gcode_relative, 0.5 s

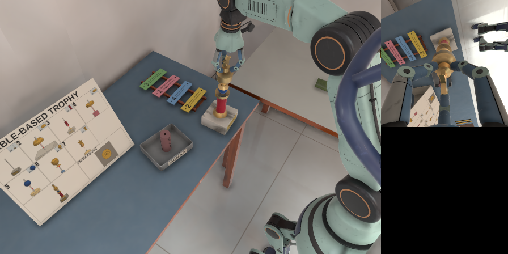R 492 -175 295, 0 0 -100, -68 73 0, 27, tips 0 -22 147, 19 11 147, -18 10 147. Base. Camera 131 526 976, 36 -49 -79, -81 -59 0

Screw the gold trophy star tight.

G91 G1 X0.8 Y-0.7 Z-0.7 A0.1 B-0.2 C-62.8 S7.4
M100 (thumb) 0.0 12.8 -5.5
M100 (index) -16.6 -9.5 -8.5
M100 (middle) 16.6 -9.6 -8.5
